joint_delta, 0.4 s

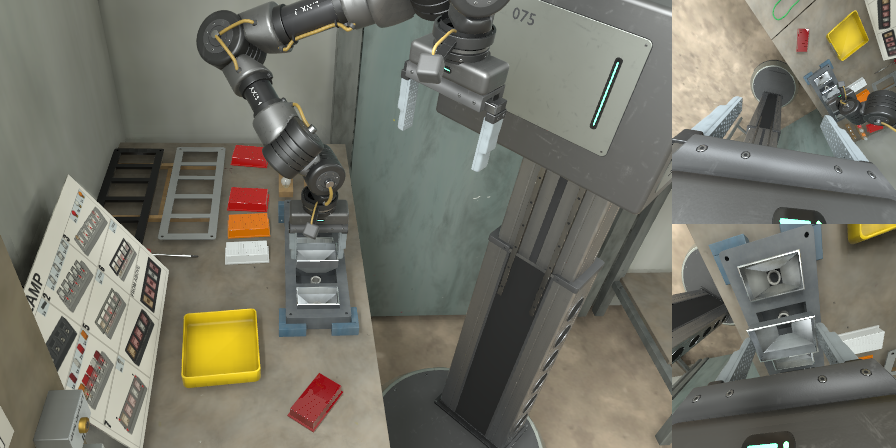R joints 53 52 -106 126 -63 -44 106, 255 -311 105, -1 0 -100, 76 -65 0, 83. L joints 137 -4 -97 118 -55 36 -139, 314 -39 541, 0 0 -100, 0 -100 0, 110. Torso joints 944. Base. Camera 890 315 967, -55 -51 -66, -71 70 6

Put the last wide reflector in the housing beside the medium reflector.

R495501501496507499492494 B500500500
